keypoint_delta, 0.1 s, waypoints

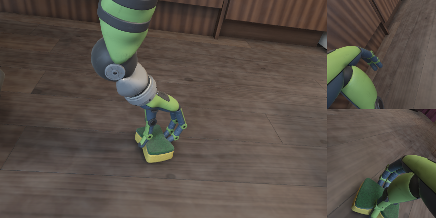R 36 424 472, 0 100 0, 91 0 41, 46, tips 15 10 146, 24 71 144, 6 71 144. L -139 172 934, 0 100 0, -67 0 -74, 118, tips 15 27 141, 23 -110 144, 6 -110 144. Camera 452, 8 58 81, 99 -13 0

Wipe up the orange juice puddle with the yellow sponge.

R501504499513499505486499493t500503500i500497499m500497499 L500500500500501500500500500
